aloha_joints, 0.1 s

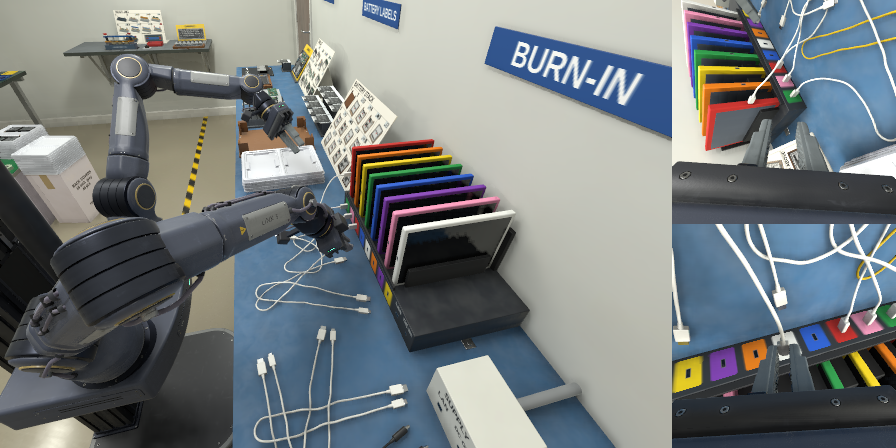R joints 10 40 40 95 -70 38 64, 598 -54 81, 56 24 -79, -5 96 26, 11. L joints 69 27 65 87 8 54 16, 536 293 187, 50 -65 -58, -36 45 -82, 26. Torso joints 401. Base. Camera 432 -585 607, 20 74 -64, 97 -24 1
[1.205, 0.468, 1.136, 1.526, 0.137, 0.939, 0.284, 0.24, 0.173, 0.692, 0.698, 1.654, -1.214, 0.661, 1.117, 0.10, 0.401, 0.000, 0.000, 0.000]

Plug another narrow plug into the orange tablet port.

[1.204, 0.467, 1.136, 1.524, 0.137, 0.941, 0.286, 0.24, 0.241, 0.710, 0.781, 1.656, -1.169, 0.583, 1.142, 0.07, 0.400, 0.000, 0.000, 0.000]
